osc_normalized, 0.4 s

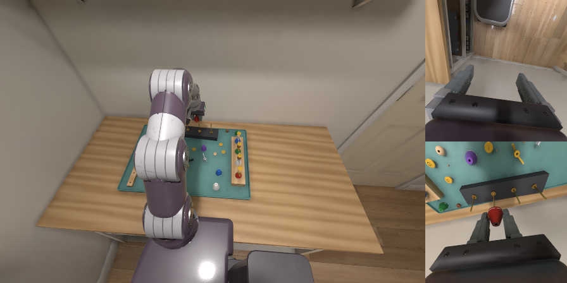R 71 -710 964, -1 -34 -94, 100 -5 1, 31. L 404 88 1075, 0 0 -100, 0 100 0, 94. Base. Head -86 52. Camera -54 -78 1588, 4 -61 -79, -100 -7 0

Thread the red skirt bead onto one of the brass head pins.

[-0.314, -0.076, -0.021, -0.009, 0.005, -0.018, 0.39, -0.002, 0.000, 0.001, 0.000, 0.000, 0.000, -1.00, 0.000, 0.000, 0.000, 0.000, 0.000]
